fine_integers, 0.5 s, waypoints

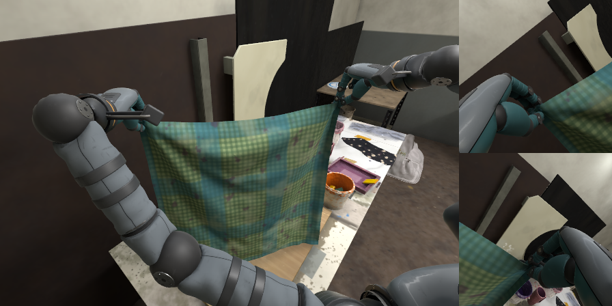R 486 43 567, 41 16 -90, 86 25 44, 0, tips 15 42 124, 24 48 125, 5 48 125, -10 43 56, -22 42 51. L 408 532 566, 51 1 -86, -86 1 -51, 0, tips 16 -44 123, 24 -55 125, 6 -53 124, -10 -43 56, -22 -42 51. Camera -48 347 803, 81 -2 -58, -5 -100 -3
48591,4294,56683,17006,22814,5687,0,1464,4207,12436,2390,4759,12485,530,4759,12507,-994,4314,5584,-2183,4167,5075,40767,53234,56557,-19072,19181,-5149,0,1588,-4382,12287,2379,-5528,12531,644,-5269,12392,-1032,-4313,5601,-2172,-4161,5095

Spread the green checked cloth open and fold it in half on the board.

58093,5782,49669,17046,22182,6415,0,1688,6037,11742,2065,3907,12121,519,3964,12103,-1033,4271,5591,-2118,4089,5138,50250,55021,49530,-19269,17738,-5527,0,1678,-5624,11770,2186,-4673,12210,591,-4831,12187,-1048,-4344,5583,-2123,-4158,5093
